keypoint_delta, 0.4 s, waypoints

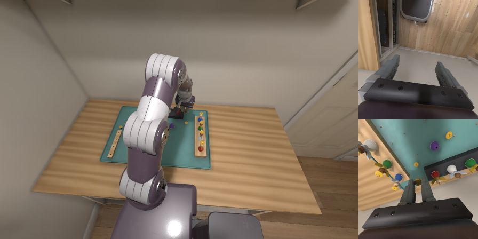R 37 640 569, 7 98 19, -94 0 33, 20. L -468 521 -132, 0 100 0, -7 0 -100, 94. Base. Head -86 52. Camera 1596, 0 79 61, 100 0 0

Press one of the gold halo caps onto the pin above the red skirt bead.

R484496541478501517489500492 L500500500500500500500500500 B500500500 E501500
